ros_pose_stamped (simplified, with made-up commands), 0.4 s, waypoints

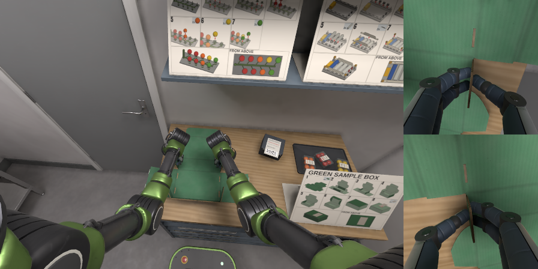R 571 -60 943, 1 14 -99, 0 99 14, 0, tips 0 -8 144, 12 5 146, -12 6 146. L 572 185 942, 1 -14 -99, 0 99 -14, 0, tips 0 8 144, 12 -6 145, -12 -6 146. Base. Head 5 53. Camera 113 9 1831, 59 5 -80, 8 -100 0
right_pose: {position: {x: 0.5706, y: -0.0602, z: 0.9426}, orientation: {x: 0.000, y: 0.998, z: 0.068, w: 0.005}}
right_gripper: {position: 0.0000}
right_thumb: {thumb_x: 0.0000, thumb_y: -0.0083, thumb_z: 0.1437}
right_index: {index_x: 0.0115, index_y: 0.0054, index_z: 0.1458}
right_middle: {middle_x: -0.0115, middle_y: 0.0057, middle_z: 0.1457}
left_pose: {position: {x: 0.5716, y: 0.1852, z: 0.9417}, orientation: {x: 0.000, y: 0.998, z: -0.070, w: 0.006}}
left_gripper: {position: 0.0000}
left_thumb: {thumb_x: 0.0000, thumb_y: 0.0080, thumb_z: 0.1437}
left_index: {index_x: 0.0115, index_y: -0.0058, index_z: 0.1453}
left_middle: {middle_x: -0.0115, middle_y: -0.0059, middle_z: 0.1462}
base: {forward: 0.0000, left: 0.0000, turn_left: 0.000}
head: {pan: 0.085, tilt: 0.930}

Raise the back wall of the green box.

right_pose: {position: {x: 0.5308, y: -0.0636, z: 0.9376}, orientation: {x: -0.010, y: 0.988, z: 0.068, w: 0.139}}
right_thumb: {thumb_x: 0.0000, thumb_y: 0.0128, thumb_z: 0.1312}
right_index: {index_x: 0.0115, index_y: -0.0126, index_z: 0.1362}
right_middle: {middle_x: -0.0115, middle_y: -0.0114, middle_z: 0.1367}
left_pose: {position: {x: 0.5317, y: 0.1818, z: 0.9367}, orientation: {x: 0.008, y: 0.988, z: -0.070, w: 0.136}}
left_gripper: {position: 0.0001}
left_thumb: {thumb_x: 0.0000, thumb_y: -0.0128, thumb_z: 0.1314}
left_index: {index_x: 0.0115, index_y: 0.0104, index_z: 0.1366}
left_middle: {middle_x: -0.0115, middle_y: 0.0126, middle_z: 0.1365}
base: {forward: -0.0001, left: -0.0001, turn_left: 0.000}
